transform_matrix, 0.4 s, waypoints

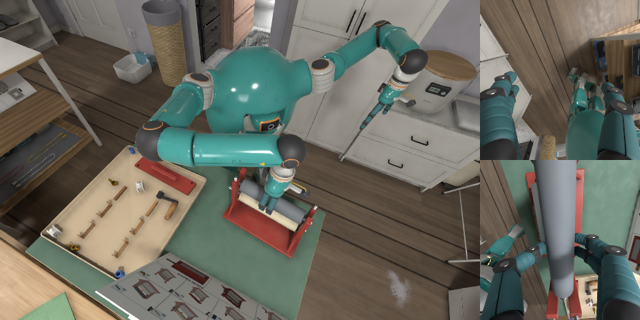R 469 -90 171, 0 0 -100, 68 -73 -1, 38, tips 0 -27 145, 12 27 146, -12 27 146. L 240 420 182, 0 0 -100, 42 -91 0, 126, tips 0 75 145, 12 -74 147, -12 -74 147. Base. Camera 725 -290 782, -55 19 -81, 27 96 5
right matrix: 0.731 0.682 -0.004 0.469 0.682 -0.731 0.004 -0.090 0.000 -0.006 -1.000 0.171; gripper: 0.038; thumb: 0.000 -0.027 0.145; index: 0.012 0.027 0.146; middle: -0.012 0.027 0.146
left matrix: 0.906 0.424 0.000 0.240 0.424 -0.906 -0.002 0.420 -0.001 0.002 -1.000 0.182; gripper: 0.126; thumb: 0.000 0.075 0.145; index: 0.012 -0.074 0.147; middle: -0.012 -0.074 0.147
base: 0.000 0.000 0.000

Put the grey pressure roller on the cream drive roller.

right matrix: 0.731 0.682 -0.003 0.469 0.682 -0.731 0.005 -0.089 0.001 -0.006 -1.000 0.165; gripper: 0.022; thumb: 0.000 0.001 0.134; index: 0.012 0.004 0.139; middle: -0.012 0.004 0.139
